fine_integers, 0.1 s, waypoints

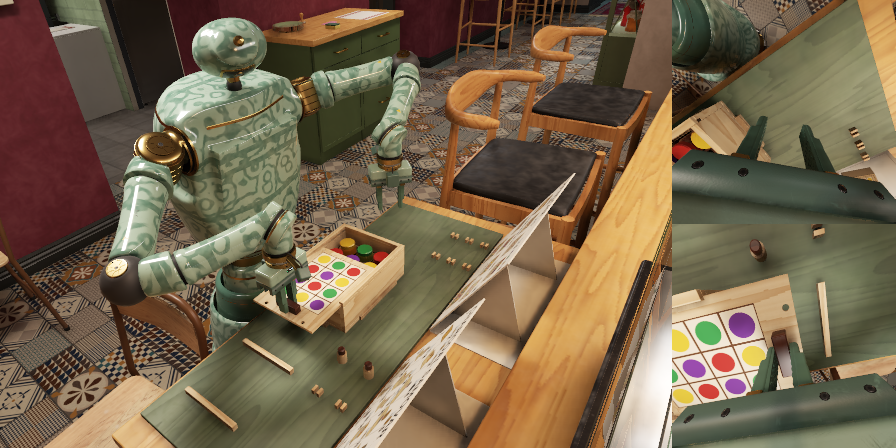R 420 -222 113, 0 0 -100, 0 -100 0, 17. L 399 225 134, 0 0 -100, 71 71 0, 46. Base. Camera 1014 -724 813, -55 63 -55, 78 62 -7
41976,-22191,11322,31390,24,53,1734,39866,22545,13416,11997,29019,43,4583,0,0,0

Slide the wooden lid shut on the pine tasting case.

41867,-19541,11411,31350,-400,-18,40,39910,22501,13368,11996,29016,34,4583,3,5,-4
